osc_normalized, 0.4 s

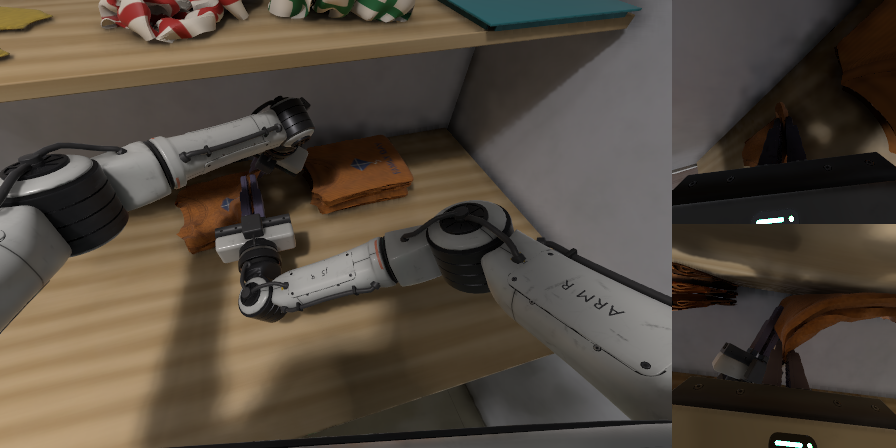R 585 151 885, 98 22 3, -22 98 0, 6. L 683 157 835, 47 43 -77, -13 -83 -54, 8. Base. Head -3 52. Camera 145 -4 1294, 62 -3 -78, -5 -100 0

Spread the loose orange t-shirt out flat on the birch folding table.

[0.004, -0.038, 0.015, -0.012, 0.003, 0.014, 0.91, 0.017, -0.008, 0.061, -0.176, -0.158, 0.082, 0.91, 0.000, 0.000, 0.000, 0.000, 0.000]
